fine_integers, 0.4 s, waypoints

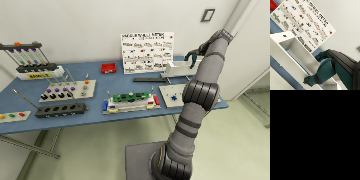R 536 -262 171, 0 0 -100, 100 1 0, 53, tips 13 5 105, 20 70 106, 6 71 105. Base. Head -7 47. Camera 19 149 530, 68 -8 -73, -12 -99 0
53601,-26202,17105,-22095,-22261,-3,5265,1272,527,10475,1959,7049,10555,557,7055,10531,0,0,0,-1190,8220

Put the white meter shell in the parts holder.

56538,-30135,9917,-22167,-22283,-28,3811,1365,2555,10266,1879,6078,10467,496,5992,10334,1,-8,-2,-1184,8220
